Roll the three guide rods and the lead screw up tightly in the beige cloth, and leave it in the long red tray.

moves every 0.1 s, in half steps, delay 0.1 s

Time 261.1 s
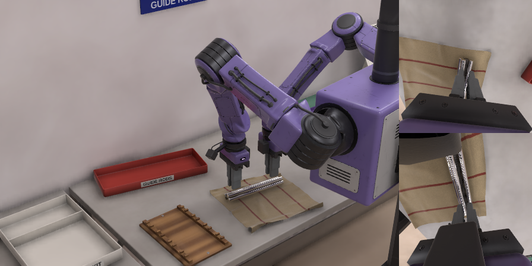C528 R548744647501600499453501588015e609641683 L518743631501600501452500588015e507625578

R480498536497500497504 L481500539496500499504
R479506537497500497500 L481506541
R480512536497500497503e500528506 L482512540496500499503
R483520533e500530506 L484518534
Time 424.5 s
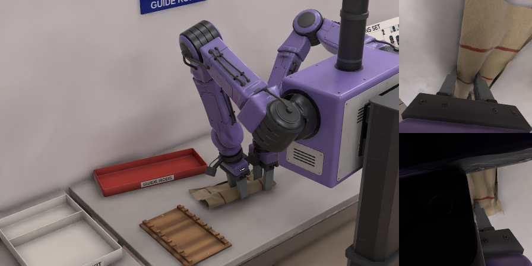C528 R542753643501600501449500586041e580641693 L523752633518598513448499585040e497620600

R500502500500500500493 L501500498500500500496
hold
hold
hold
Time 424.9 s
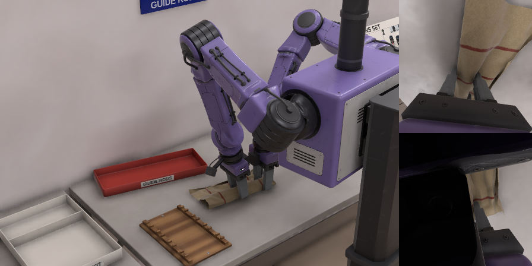C528 R542753643501600501449500586039e580641693 L523752633518598513448498585039e497620601

hold
R500504500500500500490 L500500500500500500505
hold
R500504500500500500490
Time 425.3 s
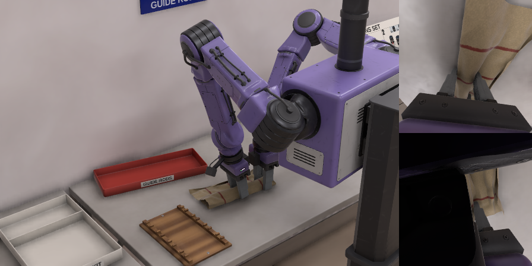C528 R542753643501600501449500586038e580641693 L523752633518598513448498585039e497620601

R500504500500500500490
R500506500500500500490
hold
hold
hold
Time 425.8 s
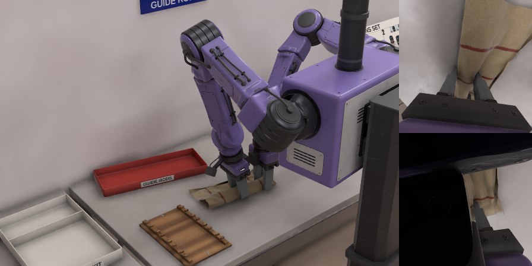C528 R542753643501600500449500586038e580641693 L523752633518598513448498585039e497620601

hold
L500500500500500500514
hold
L500500500500500500493
hold
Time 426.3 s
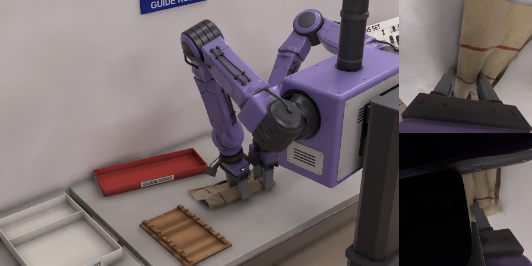C528 R542753643501600500449500586038e580641693 L523752633518598513448498585046e498620601

hold
hold
hold
hold
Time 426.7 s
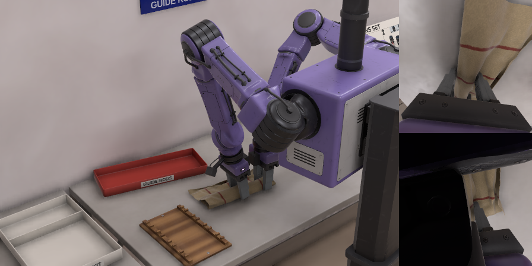C528 R542753643501600500449500586038e580641693 L523752633518598513448498585046e498620601

R498498499 L500500500500500500503
R498490499
R498478499 L500500500500500500495
R496468499
